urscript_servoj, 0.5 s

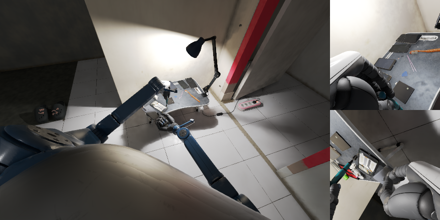R joints 24 -2 -57 67 85 -18 110, 653 373 364, 31 87 38, 13 35 -93, 0, tips 46 111 135, 41 156 173, 7 57 91, -14 54 83, -31 53 78. L joints 19 33 -18 98 13 -68 41, 792 383 384, 12 -3 -99, -95 -31 -11, 1, tips 21 -57 176, 34 -79 178, 9 -81 178, -14 -61 79, -32 -60 72. Torso joints 5. Camera 123 39 1114, 57 30 -76, 47 -88 0
servoj([0.4109, -0.0330, -1.0036, 1.1710, 1.4847, -0.3195, 1.9239]) # right
rq_move(255) # right
set_thumb([0.046, 0.111, 0.135]) # right
set_index([0.041, 0.156, 0.173]) # right
set_middle([0.007, 0.057, 0.091]) # right
set_ring([-0.014, 0.054, 0.083]) # right
set_little([-0.031, 0.053, 0.078]) # right
servoj([0.3251, 0.5714, -0.3186, 1.7103, 0.2215, -1.1918, 0.7127]) # left
rq_move(252) # left
set_thumb([0.021, -0.057, 0.176]) # left
set_index([0.034, -0.079, 0.178]) # left
set_middle([0.009, -0.081, 0.178]) # left
set_ring([-0.014, -0.061, 0.079]) # left
set_little([-0.032, -0.060, 0.072]) # left
set_torso([0.005])

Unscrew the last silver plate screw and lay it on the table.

servoj([0.4111, -0.0330, -1.0039, 1.1709, 1.4833, -0.3190, 1.9256]) # right
set_thumb([0.046, 0.112, 0.135]) # right
set_index([0.041, 0.156, 0.172]) # right
set_middle([0.007, 0.057, 0.090]) # right
set_little([-0.031, 0.053, 0.077]) # right
servoj([0.3850, 0.3565, -0.3049, 1.6454, -0.2116, -1.5353, 1.1065]) # left
rq_move(255) # left
set_thumb([0.023, -0.070, 0.171]) # left
set_index([0.031, -0.070, 0.175]) # left
set_middle([0.009, -0.075, 0.175]) # left
set_little([-0.031, -0.060, 0.072]) # left
